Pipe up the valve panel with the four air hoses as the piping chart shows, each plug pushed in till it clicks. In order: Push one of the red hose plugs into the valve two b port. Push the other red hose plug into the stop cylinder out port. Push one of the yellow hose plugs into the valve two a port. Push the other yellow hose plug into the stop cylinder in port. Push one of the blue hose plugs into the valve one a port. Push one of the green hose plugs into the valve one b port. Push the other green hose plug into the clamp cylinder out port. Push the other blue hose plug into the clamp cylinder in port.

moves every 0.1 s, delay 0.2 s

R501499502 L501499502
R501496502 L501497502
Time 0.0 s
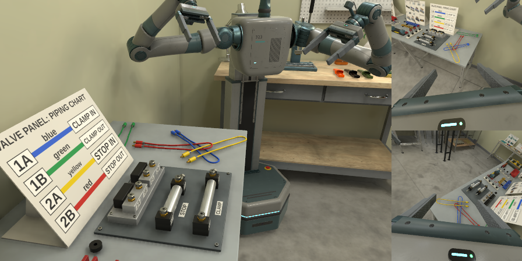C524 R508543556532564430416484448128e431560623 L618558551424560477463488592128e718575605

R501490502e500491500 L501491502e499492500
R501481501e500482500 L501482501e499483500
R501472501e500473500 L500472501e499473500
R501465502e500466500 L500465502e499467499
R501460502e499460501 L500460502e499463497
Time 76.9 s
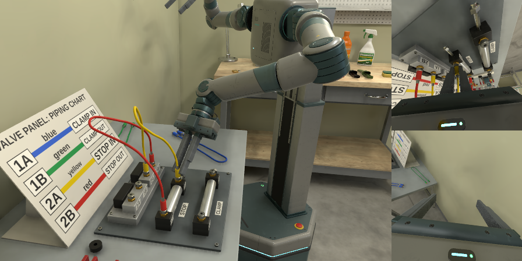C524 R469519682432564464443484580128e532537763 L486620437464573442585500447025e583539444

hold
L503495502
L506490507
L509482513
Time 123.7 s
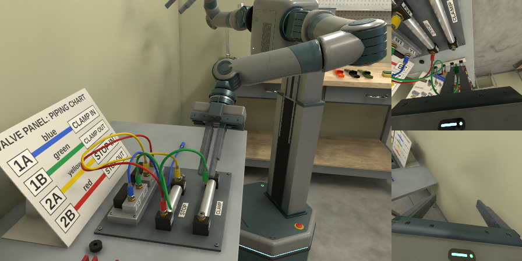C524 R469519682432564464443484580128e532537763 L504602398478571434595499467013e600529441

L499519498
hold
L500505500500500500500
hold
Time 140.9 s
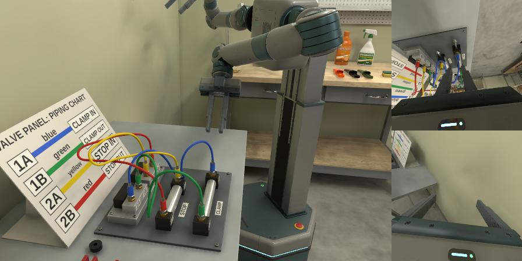C524 R469519682432564464443484580128e532537763 L512593461485571431598500478043e576521446

L491466498
L493475498
L496484499
L499491499
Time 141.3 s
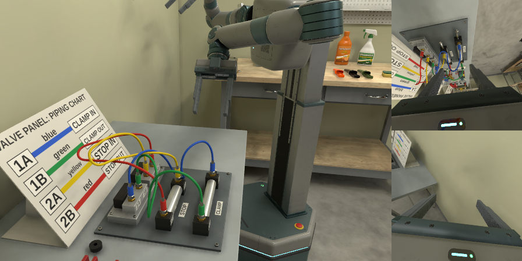C524 R469519682432564464443484580128e532537763 L509581461485571432598500478080e576515446

L500495499
hold
hold
hold
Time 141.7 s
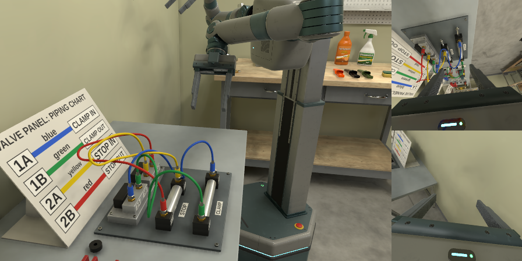C524 R469519682432564464443484580128e532537763 L508578461485571432598500478080e576514446

hold
hold
hold
hold
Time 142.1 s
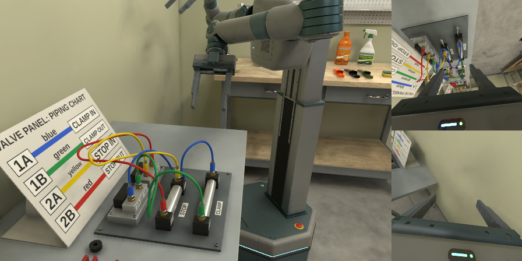C524 R469519682432564464443484580128e532537763 L508578461485571431598500478080e576514446

hold
hold
hold
hold
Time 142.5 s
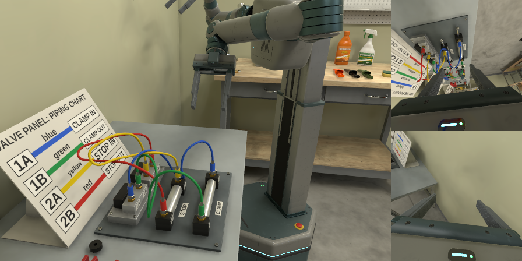C524 R469519682432564464443484580128e532537763 L508578461485571431598500478080e576514446

done
